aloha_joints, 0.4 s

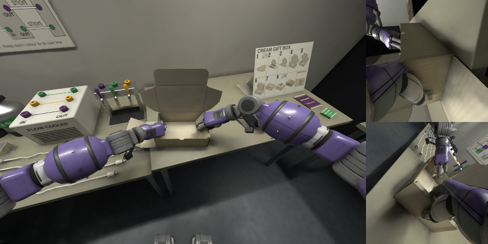R joints 74 47 -63 93 91 -51 -68, 516 -121 48, 29 7 -95, -3 100 7, 28, tips 17 46 124, 22 90 124, 6 88 125, -11 44 56. L joints 57 52 -65 108 11 -19 -25, 536 119 41, 85 5 -53, -5 100 0, 0, tips 12 -39 124, 24 -50 124, 7 -50 125, -10 -43 56. Torso joints 441. Base. Head 0 50. Camera 156 -1 521, 65 0 -76, 0 -100 0
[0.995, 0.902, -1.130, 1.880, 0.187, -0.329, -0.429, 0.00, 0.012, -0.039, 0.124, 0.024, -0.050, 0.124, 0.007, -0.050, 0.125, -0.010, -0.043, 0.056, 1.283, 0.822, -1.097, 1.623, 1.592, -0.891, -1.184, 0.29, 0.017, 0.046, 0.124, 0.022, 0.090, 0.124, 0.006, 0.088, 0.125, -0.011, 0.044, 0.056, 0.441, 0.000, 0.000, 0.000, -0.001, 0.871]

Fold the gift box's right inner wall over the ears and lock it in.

[0.985, 0.893, -1.129, 1.861, 0.175, -0.318, -0.432, 0.00, 0.019, -0.079, 0.101, 0.019, -0.035, 0.115, 0.004, -0.031, 0.113, -0.010, -0.042, 0.057, 1.277, 0.799, -1.108, 1.585, 1.598, -0.897, -1.197, 0.06, 0.017, 0.062, 0.116, 0.024, 0.081, 0.124, 0.003, 0.076, 0.123, -0.011, 0.043, 0.056, 0.440, 0.000, 0.000, 0.000, 0.001, 0.870]
